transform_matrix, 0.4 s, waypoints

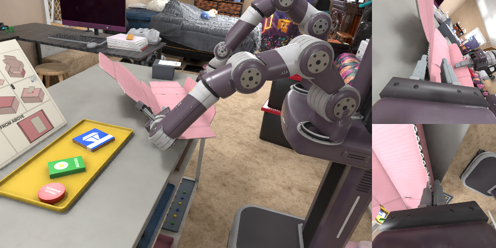R 473 -48 833, 24 15 -96, -81 -51 -28, 7. L 574 168 850, 38 -90 -21, -69 -43 59, 36. Base. Camera 287 979 1283, 20 -86 -47, -96 -27 10
right matrix: 0.529 -0.814 0.241 0.473 -0.848 -0.507 0.151 -0.048 -0.001 -0.284 -0.959 0.833; gripper: 0.007
left matrix: 0.619 -0.687 0.381 0.574 0.083 -0.426 -0.901 0.168 0.781 0.590 -0.207 0.850; gripper: 0.036
base: 0.000 0.000 0.000

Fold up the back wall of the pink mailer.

right matrix: 0.528 -0.815 0.240 0.473 -0.849 -0.505 0.152 -0.048 -0.002 -0.284 -0.959 0.833; gripper: 0.000
left matrix: 0.621 -0.687 0.378 0.561 0.082 -0.423 -0.903 0.209 0.780 0.591 -0.206 0.864
